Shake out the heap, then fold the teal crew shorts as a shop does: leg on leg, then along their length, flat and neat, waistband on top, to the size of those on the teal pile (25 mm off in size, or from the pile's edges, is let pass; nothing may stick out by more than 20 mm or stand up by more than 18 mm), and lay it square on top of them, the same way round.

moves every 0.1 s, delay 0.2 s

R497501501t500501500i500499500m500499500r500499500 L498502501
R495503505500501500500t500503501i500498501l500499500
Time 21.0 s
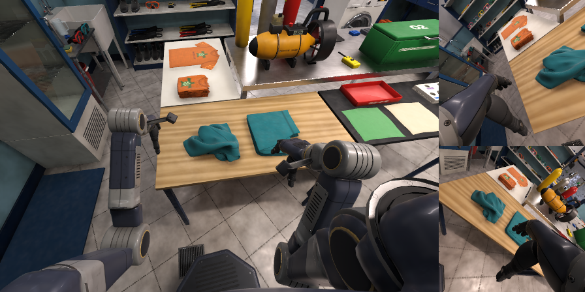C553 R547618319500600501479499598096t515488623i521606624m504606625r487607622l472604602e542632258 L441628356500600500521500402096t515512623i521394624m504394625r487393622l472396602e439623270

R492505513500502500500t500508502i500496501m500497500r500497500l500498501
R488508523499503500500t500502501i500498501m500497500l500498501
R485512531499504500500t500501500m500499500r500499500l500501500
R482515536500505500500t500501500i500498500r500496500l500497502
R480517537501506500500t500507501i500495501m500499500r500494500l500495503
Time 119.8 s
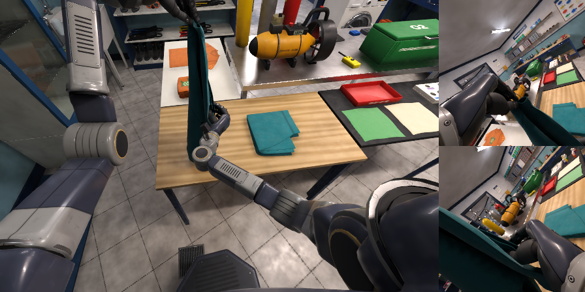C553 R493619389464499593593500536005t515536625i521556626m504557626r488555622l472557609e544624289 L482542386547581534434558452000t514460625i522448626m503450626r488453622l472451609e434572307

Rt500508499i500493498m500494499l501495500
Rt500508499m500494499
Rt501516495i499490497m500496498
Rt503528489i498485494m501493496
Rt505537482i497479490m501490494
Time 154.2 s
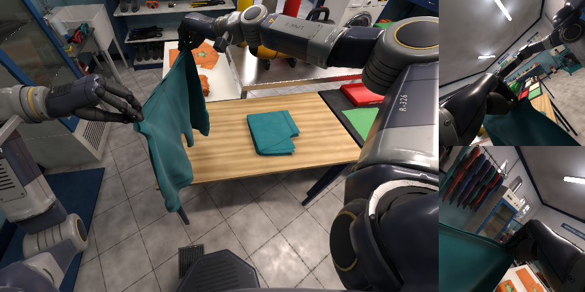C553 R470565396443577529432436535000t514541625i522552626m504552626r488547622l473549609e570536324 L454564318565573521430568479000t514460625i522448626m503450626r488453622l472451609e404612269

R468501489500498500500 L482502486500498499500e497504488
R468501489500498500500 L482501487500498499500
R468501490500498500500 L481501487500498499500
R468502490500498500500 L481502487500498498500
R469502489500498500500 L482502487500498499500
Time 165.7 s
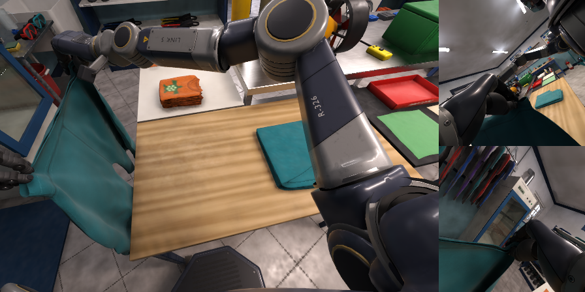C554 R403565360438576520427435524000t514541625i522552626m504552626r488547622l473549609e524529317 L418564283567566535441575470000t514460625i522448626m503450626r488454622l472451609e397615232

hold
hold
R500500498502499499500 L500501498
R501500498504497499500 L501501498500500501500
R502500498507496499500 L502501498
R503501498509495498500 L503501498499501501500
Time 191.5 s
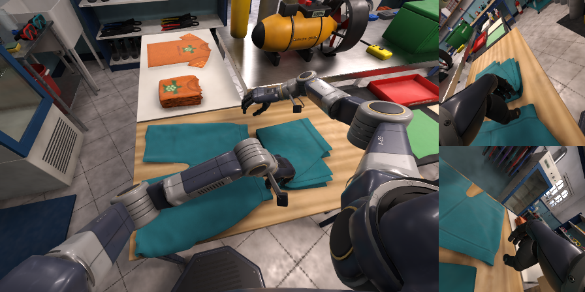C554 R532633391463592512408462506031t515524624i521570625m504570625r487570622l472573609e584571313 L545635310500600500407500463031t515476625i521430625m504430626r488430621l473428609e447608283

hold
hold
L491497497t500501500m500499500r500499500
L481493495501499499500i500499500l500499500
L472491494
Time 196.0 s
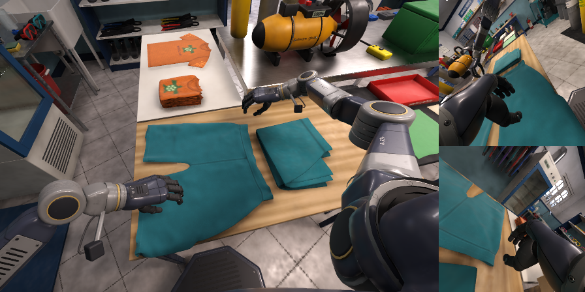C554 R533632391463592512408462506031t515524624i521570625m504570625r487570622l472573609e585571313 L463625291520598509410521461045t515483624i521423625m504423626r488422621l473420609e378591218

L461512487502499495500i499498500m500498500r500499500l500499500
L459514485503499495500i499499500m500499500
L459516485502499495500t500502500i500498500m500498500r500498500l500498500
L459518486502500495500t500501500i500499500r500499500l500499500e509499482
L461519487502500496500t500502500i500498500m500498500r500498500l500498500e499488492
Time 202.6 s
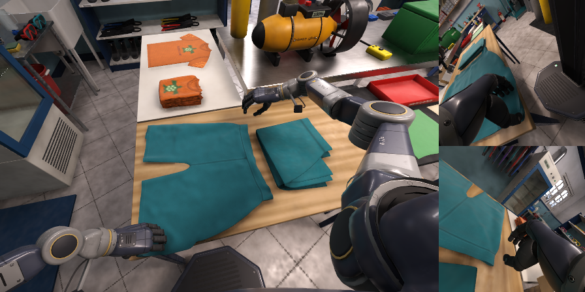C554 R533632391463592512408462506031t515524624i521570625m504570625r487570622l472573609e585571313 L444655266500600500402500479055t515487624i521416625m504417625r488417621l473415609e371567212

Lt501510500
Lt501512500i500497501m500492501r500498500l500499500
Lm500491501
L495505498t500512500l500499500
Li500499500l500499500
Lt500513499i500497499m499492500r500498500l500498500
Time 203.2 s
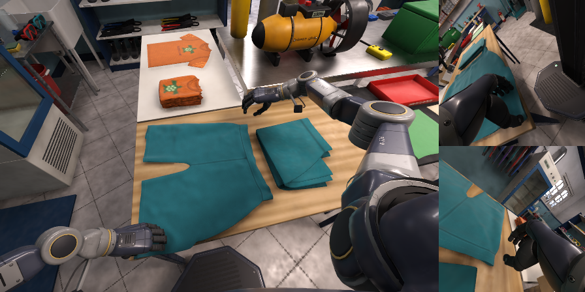C554 R533632391463592512408462506031t515524624i521570625m504570625r487570622l472573609e585571313 L444654266500600500402500478063t515491624i521412626m504414625r488414621l473412609e371567212

hold
L495505498t500515498i500496499m499492500r500496500l500498499
L494505498
hold
Lt500495501i500504501m500500501r500504500l499502500
Lt500481502i500509501m500505501l499501500
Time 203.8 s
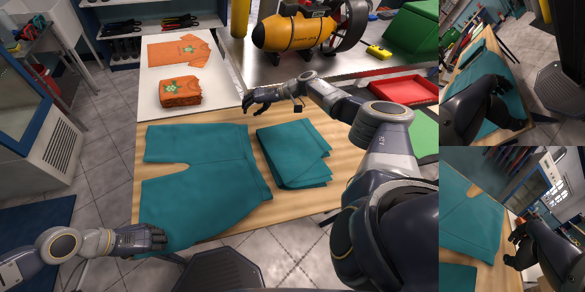C554 R533632391463592512408462506031t515524624i521570625m504570625r487570622l472573609e585571313 L443655266500600500402500479082t515504624i521408625m504407625r487410621l473411609e371567212

Lt500491501i500503500r500499500l499495499
Lt500496500i500503500m500502500r500501500l499497499
Lt500492500i500508500m500505500r500503500l499499499
Lt501486500i500510500m500506500r500506500l499502499
Lt501491500i500508500l499501499
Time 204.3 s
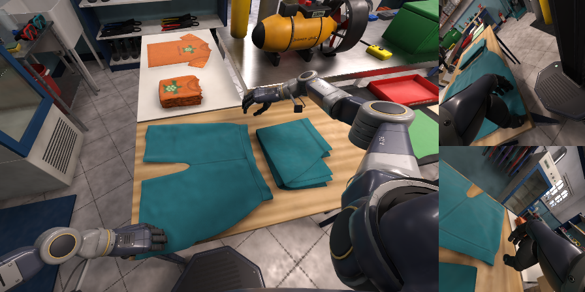C554 R533632391463592512408462506031t515524624i521570625m504570625r487570622l472573609e585571313 L444655266501600500402501479070t515495625i521411625m504408625r487412621l473413610e371567211

L498501499500500500500t500496500i500506500m500505501r500505500l500503499
L498499498i500506500m500505500r500506500l500505499
L496497498500500501500m500505500r500506500l500505500
L496492498t500502500i500501500m500502500r500502500l500501500
L497487499500499500500i500498500m500501500r500498500l500497500
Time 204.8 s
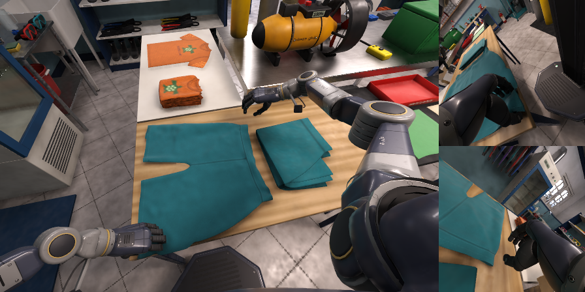C554 R533632391463592512408462506031t515524624i521570625m504570625r487570622l472573609e585571313 L444654267501600500402501478054t515486625i521419625m504414625r487419621l473418610e371567211

L496484501500497497500t500507499i500492500m500495500r500490500l500493500
L495484503501495494500t500502499i500496500m500499500r500495500l500493500
L493485506502495493500t500504500i500495500m500497500r500494500l500496500
L492486508502495494500t500501500i500499500r500499500l500498500
L492490509502495495500i500498500r500498500l500499500
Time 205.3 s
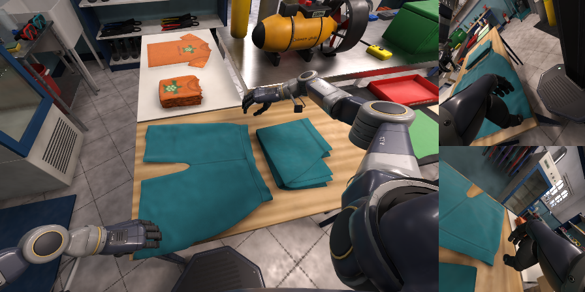C554 R533632391463592512408462506031t515524624i521570625m504570625r487570622l472573609e585571313 L443648267503600501403503475058t515490624i521417625m504416625r487417622l473416609e372563205

L493493508501496496500
L495496504
hold
hold
hold
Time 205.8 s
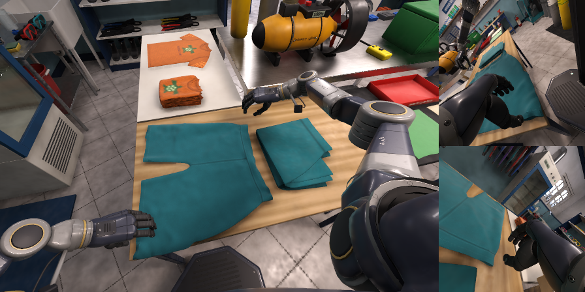C554 R533632391463592512408462506031t515524624i521570625m504570625r487570622l472573609e585571313 L440641272513599504406513467062t515491624i521414625m504414625r487414621l473412609e375565199

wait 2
L498502498
hold
L499502498
Le494500513
hold
L498500500500499499500
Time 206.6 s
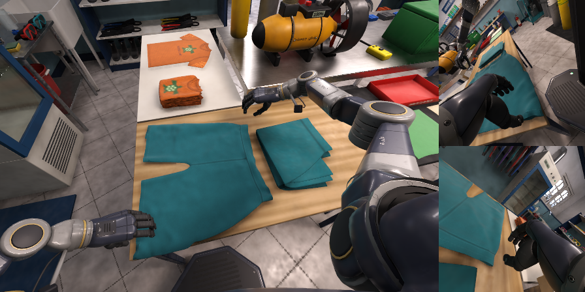C554 R533632391463592512408462506031t515524624i521570625m504570625r487570622l472573609e585571313 L440641272513599504406513467062t515491624i521414625m504414625r487414621l473412609e375565199

L497498504500496499500
L495496510500493500500i500501500m500501500
L494493516500491501500e490493520
L494492521500488501500r500501500l500501500e489491525
L493492525500486500500e489490529
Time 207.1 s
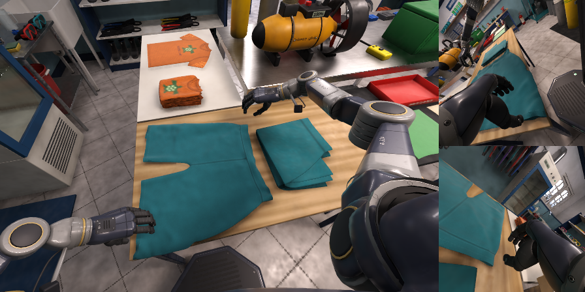C554 R533632391463592512408462506031t515524624i521570625m504570625r487570622l472573609e585571313 L440640274513599504408514463062t515491624i521414625m504414625r487414621l473412609e375565200

L493492527500486500500t500499500i500501500e488488532
L493493528500485501500
L493495528500485501500m500501500r500501500
L493496528500485501500
L493497529500484501500t500499500i500501500l500501500
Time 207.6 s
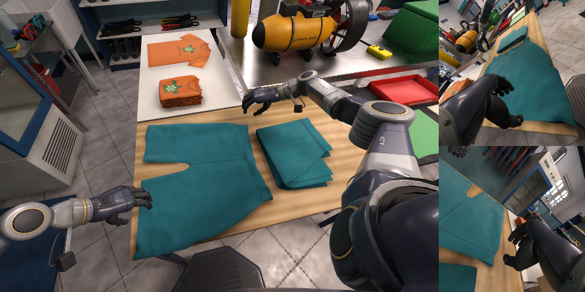C554 R533632391463592512408462506031t515524624i521570625m504570625r487570622l472573609e586571313 L437635290510599507421512440061t515491624i521416625m504415625r487415621l473413609e371559209

L494497530500485500500m500501500e497479550
L496497531500486500500r500501500e497506535
L495498531500485500500t500499500
L493499533500484500500
L493501535500484500500
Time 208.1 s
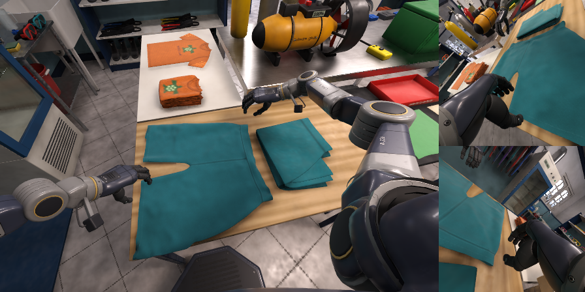C554 R533632391463592512408462506031t515524624i521570625m504570625r487570622l472573609e585571313 L435633307506599508440510420059t515490624i521417625m504416625r487416621l473414609e368551227

L494502538499485501500
L496503543498486501500e508524547
L497504546498486500500e512518553
L498506549498486500500e516515555
L498507549498486501500e520513555
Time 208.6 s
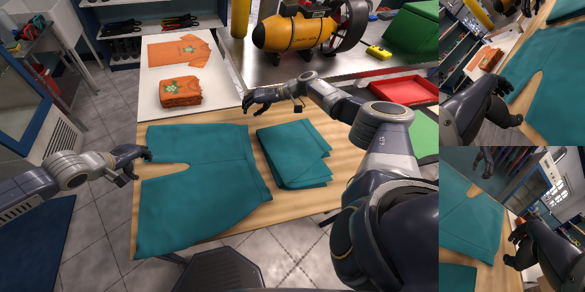C554 R533632391463592512408462506031t515524624i521570625m504570625r487570622l472573609e586571313 L433634329503600507465508407058t515490624i521417625m504417625r487416621l473414609e370567240

L498508548499486501500e524511553
L499510545499485500500e527510550
L499511540498486500500e529508547
L499512534498486501500e529508541
L499514525499486501500e528510534
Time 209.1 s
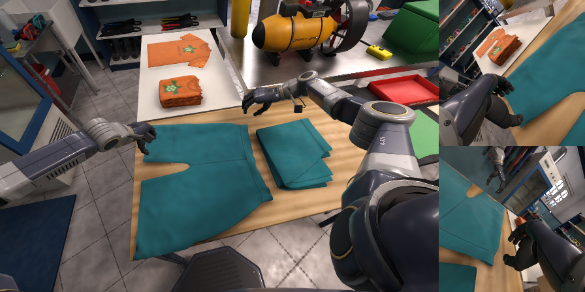C554 R533632391463592512408462506031t515524624i521570625m504570625r487570622l472573609e586571312 L432637353501600504489504401058t515490624i521417625m504417625r487416621l473414609e379573264

L500516516499487501500e526509528
L499520507499491500500e521510520
L499524501500496500500
L499524499
L499520498
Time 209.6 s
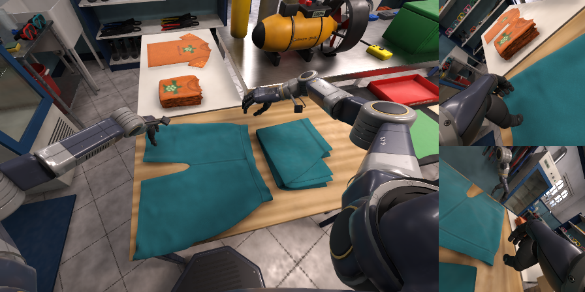C554 R533632391463592512408462506031t515524624i521570625m504570625r487570622l472573609e586571312 L432645369500600500516500401058t515490624i521417625m504417625r487416621l473414609e389577277

L499511498
hold
hold
hold
hold
L500500498
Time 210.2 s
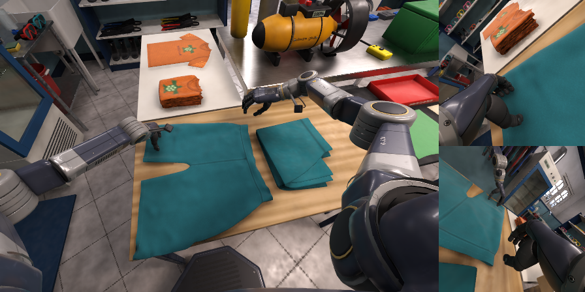C554 R533632391463592512408462506031t515524624i521570625m504570625r487570622l472573609e586571312 L432653369500600501516501401058t515490624i521417625m504417625r487416621l473414609e391582277

L500499498
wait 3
L500501499
L500502499
L500504498
L499504498
L499504498
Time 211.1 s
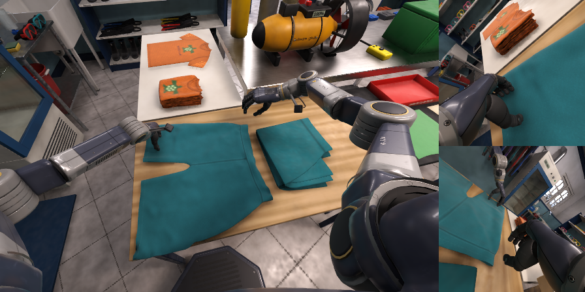C554 R533632391463592512408462506031t515524624i521570625m504570625r487570622l472573609e586571312 L432653369500600501516501401058t515490624i521417625m504417625r487416621l473414609e392582277

hold
L499504497
hold
Lm500500501
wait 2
Lt500498500i500501500r500505500l500505500
Lt500491500i500505500m500502500r500506500l500506500
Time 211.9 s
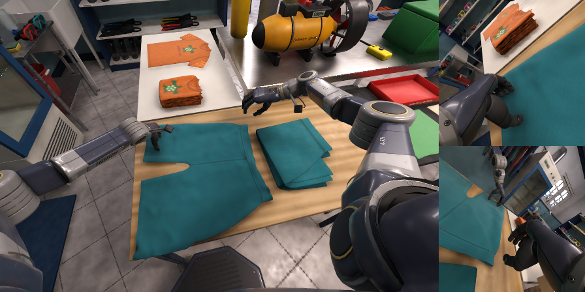C554 R533632391463592512408462506031t515524624i521570625m504570625r487570622l472573609e585571313 L432654369500600502516502401058t515490624i521417625m504417625r487416621l473414609e392583277

L500505497t501484499i500508500m500504500
Lt501482498i500510499m500505499r500503500l500503500
L499504497t501481496i500512498m500508499r500504500l500504500
L499504497t500488498i500511499m500508500r500506500l500506500
L499504497t500495499m500506500r500507500l500507500
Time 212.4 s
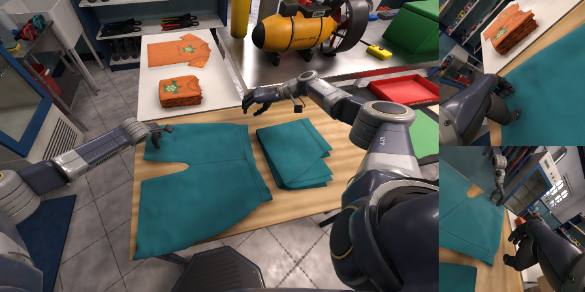C554 R533632391463592512408462506031t515524624i521570625m504570625r487570622l472573609e585571313 L432654369500600502516502401037t516474623i521423625m504421624r488422621l473421609e392583277

Lt500501501m500504500r500507500l499506500
Lt499503501m500503500r500506500l500505500
Lt499504502m500502501l500504500
L499505496t500500501i500504500m500503500r500503500l500503500
Lt500495499i500506500m500503500r500502500l500503500
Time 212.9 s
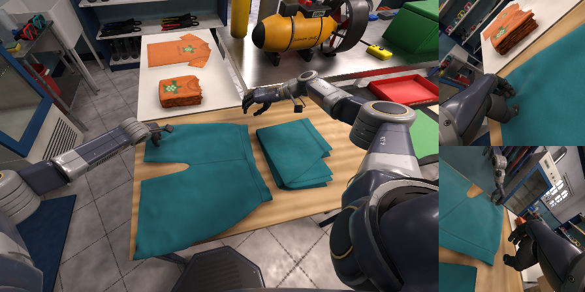C554 R533632391463592512408462506031t515524624i521570625m504570625r487570622l472573609e586571313 L432654369500600502516502401022t516468622i521431624m504429624r488432622l473430609e392583277

Lt501489497i500508499m500505500r500502500
Lt501486495i500510498m500506499r500503500l500503500
Lt502483494i500512497m500507499r500503500l500503500
L499504497t501487495i500510497m500506499r500503500l500503500
Lt501487495i499510497m500505499r500503500l500503500
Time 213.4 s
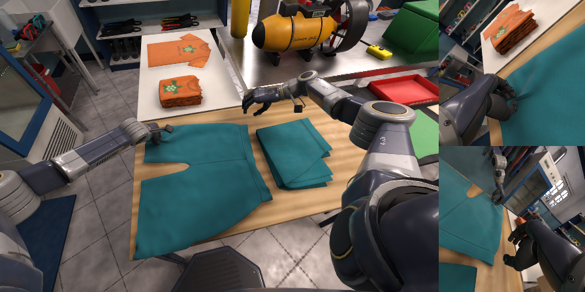C554 R533632391463592512408462506031t515524624i521570625m504570625r487570622l472573609e586571313 L432654369500600502516502401005t516458620i521439623m504436623r488436621l473434609e392583277

Lt501487494i499511497m500505499r500503500l500503500
L500504497t501486494i499512497m500505499r500503500l500503500
L499505497t502486493i500513496m500505499l500503500
Lt502484493i500514496m500505499r500503500l500503500
Lm501506498
L499504497t502483492i499514495r500502500l500502500
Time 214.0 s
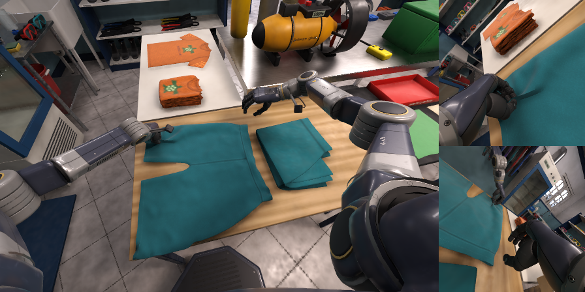C554 R533632391463592512408462506031t515524624i521570625m504570625r487570622l472573609e585571313 L432654370500600501516501401000t517455620i521440624m504441623r488441621l473440609e392583277

Lt502482491i499515494m500506498r500502500l500502500
Lm500506498
hold
Lr500501500l500501500
Lt502481491i499516495
Lm500506498r500501500
hold
Li499516494m500507498r500502500l500501500
Lt502479490i499517493l500502500
hold
L499505496m501507497r500501500
Lr500501500
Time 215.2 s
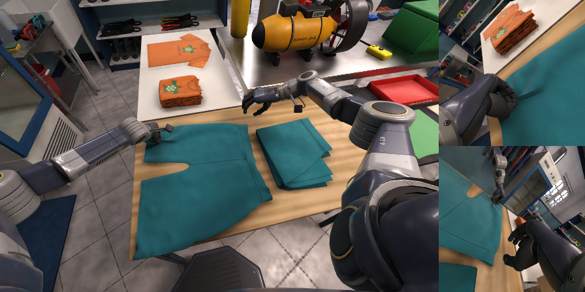C554 R533632391463592512408462506031t515524624i521570626m504570625r487570622l472573609e585571313 L432654370500600501516501401000t516456621i520441625m504443624r488446622l473445610e392583277

hold
L499500498500500500500
L499500496
L499499495499499500500
L499495494
L500490493
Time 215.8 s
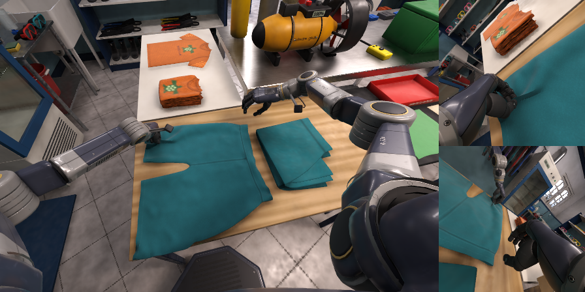C554 R533632391463592512408462506031t515524624i521570625m504570625r487570622l472573609e586571312 L432653369500600502516502401000t516455621i519441625m504444624r488447622l473445609e391583276

L500488492i501518493l500501500
L501487492t503479489
L502486492i500518493r500501500
L503486491e502491507
L503487490t501478489
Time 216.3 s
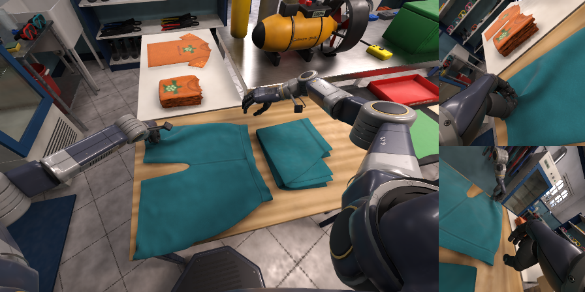C554 R533632391463592512408462506031t515524624i521570625m504570625r487570622l472573609e586571312 L433647366500600501517501401000t518455621i523441625m504445624r488447622l473446609e389581275

L502488490m500505498
L503490489i498518493
L503491488
L502494488i498519493m500506498
L502496487r500501500l500501500
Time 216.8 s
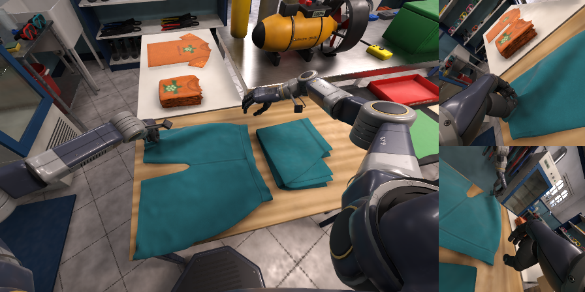C554 R533632391463592512408462506031t515524624i521570625m504570625r487570622l472573609e586571312 L435641361500600501517501401000t518455622i522441626m504446624r488448622l473446609e386577273

L503497486t501478489
L502497485i498520492
L502497484t501477488r500501500l500501500e501497503
L502498484m501505497
L502499484
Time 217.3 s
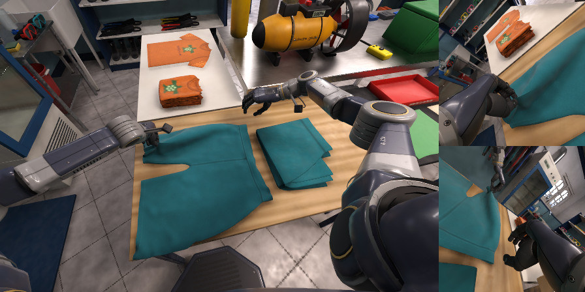C554 R533632391463592512408462506031t515524624i521570626m504570625r487570622l472573609e586571312 L437638354500600501517501401000t517455622i521441626m504447624r488449622l473447609e384577270

L502500485
L501500487
L501500490
hold
hold
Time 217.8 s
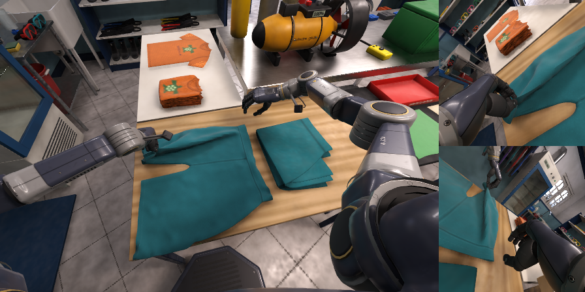C554 R533632391463592512408462506031t515524624i521570625m504570625r487570622l472573609e586571313 L438637347500600501517501401000t517455622i520441626m504447624r488450622l473448609e382577266

hold
hold
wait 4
L498503500
L497505503
L496507506
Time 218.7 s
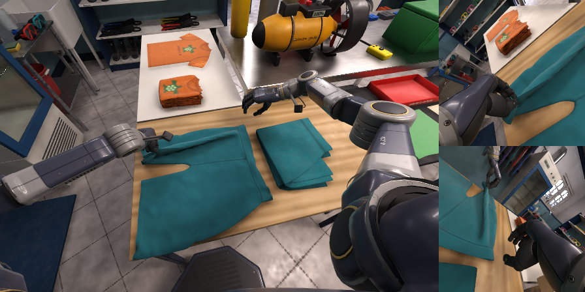C554 R533632391463592512408462506031t515524624i521570626m504570625r487570622l472573609e586571312 L438637347500600500517500401000t517455622i520441626m504447624r488450622l473448609e381577266

L495508508
L495509510
L495510511e510500515
L495510511
L495510511
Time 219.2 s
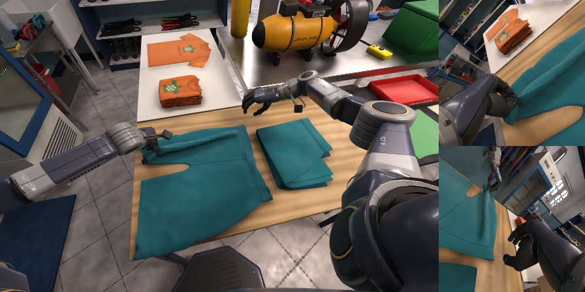C554 R533632391463592512408462506031t515524624i521570625m504570625r487570622l472573609e586571313 L437641351500600500517500401000t517455622i520441626m504447624r488450622l473448609e383579267

L496511511
L495510511
L496510511
L496510511
L497510510
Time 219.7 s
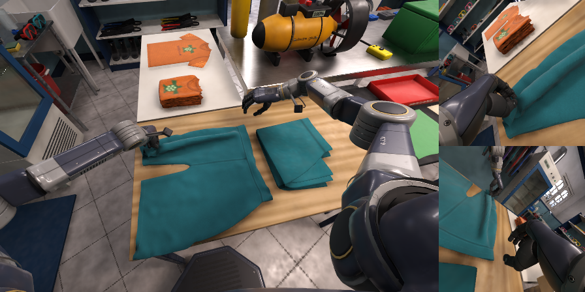C554 R533632391463592512408462506031t515524624i521570625m504570625r487570622l472573609e586571312 L435646357500600500517500401000t517455622i520441626m504447624r488450622l473448609e386580271

L497509509
L497507507
L498505504
L499503501
hold
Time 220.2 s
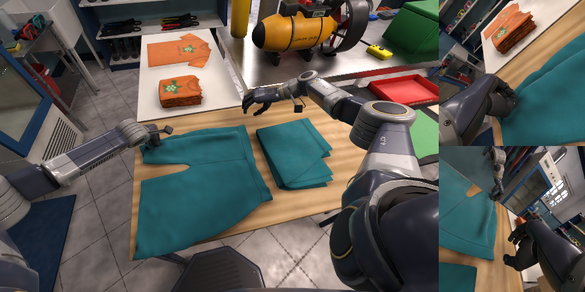C554 R533632391463592512408462506031t515524624i521570626m504570625r487570622l472573609e586571312 L433651364500600500517500401000t517455622i520441626m504447624r488450622l473448609e389582274

hold
Lt502477489
Lt501485493i500515494m500502498r500497500l499498500
Lt499501499i501506497m500496500r500492500l500495500
Lt498512502i501499499m500492501r500490500l500492500
Lt498514503i501498500m500492502
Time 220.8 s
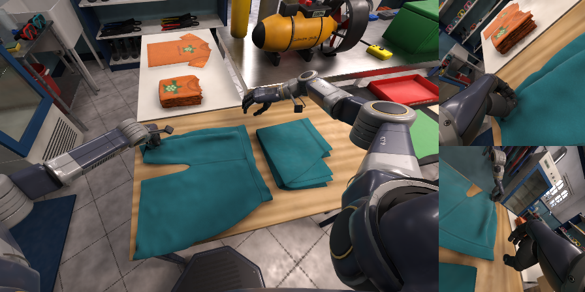C554 R533632391463592512408462506031t515524624i521570625m504570625r487570622l472573609e586571312 L433652365500600500517500401000t517455622i520441626m504447624r488449622l473447609e390582274

Lt498513503i501497500m500494502r500495500l500494500
Lt499508501i500496500m500496500r500495500l500494500
Lt500508500i500493500m500493500r500492500l500493500
Lr500493500l500492500
Li500495500
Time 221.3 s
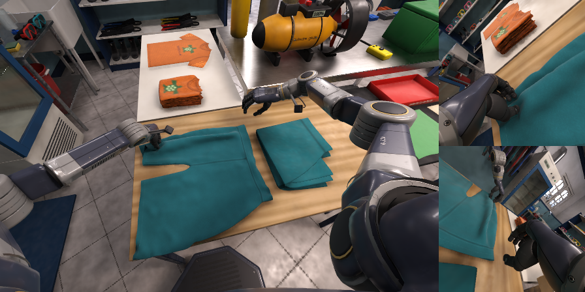C554 R533632391463592512408462506031t515524624i521570625m504570625r487570622l472573609e586571312 L433652365500600500517500401016t515469625i521439625m504438626r488438622l473438609e390582274

hold
hold
Lt500504500i500497500m500497500r500497500l500496500
Lt500507500i500493500m500493500r500493500l500492500
hold
hold
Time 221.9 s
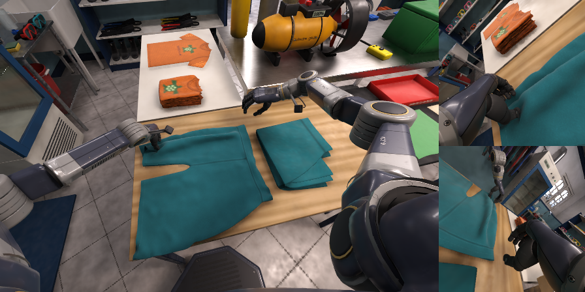C554 R533632391463592512408462506031t515524624i521570625m504570625r487570622l472573609e586571312 L433652365500600500517500401030t515476624i521430625m504430625r488430622l473428610e390582274

Lt500503500
hold
hold
Lt500502500
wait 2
L499496499i500499500m500499500r500499500
L498492499t500503501i500498500m500498500r500498500l500498500e505492510
L497488500t500502500
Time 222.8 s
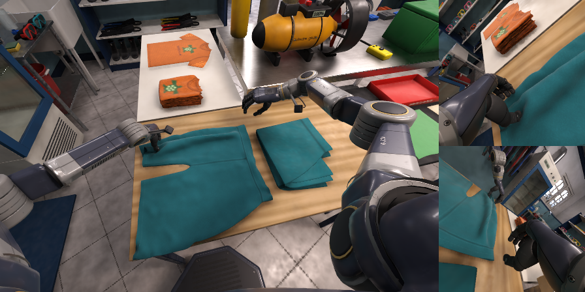C554 R533632391463592512408462506031t515524624i521570625m504570625r487570622l472573609e586571312 L433652365500600500517500401042t515482624i521425625m504425625r487424622l473422609e390582274

L496485501i500498500m500498500r500498500l500498500
L495485502
L493486503t500501500i500498500m500498500r500498500l499498500
L491487504
L489488506t500502500r500498500
